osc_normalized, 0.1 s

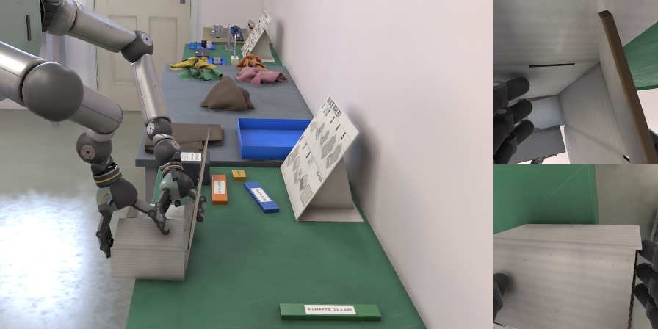R 436 -105 88, 36 3 -93, -92 -12 -36, 118, tips 0 -72 143, 23 63 147, 0 64 147, -23 64 147. L 506 102 45, 39 -77 -50, 92 33 20, 69, tips 0 38 145, 23 -49 145, 0 -48 147, -23 -48 147. Base. Camera 831 -1364 758, -11 93 -35, 99 13 4

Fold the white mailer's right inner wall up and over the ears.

[0.000, 0.000, 0.000, 0.000, 0.000, 0.000, -0.60, 0.000, 0.032, 0.001, 0.000, -0.013, 0.000, 0.000, -0.013, 0.000, 0.000, -0.019, 0.000, 0.000, 0.000, 0.000, 0.000, 0.000, 0.000, 0.04, 0.000, -0.025, 0.000, 0.000, 0.000, 0.000, 0.000, 0.000, 0.000, 0.000, 0.000, 0.000, 0.000, 0.000, 0.000]
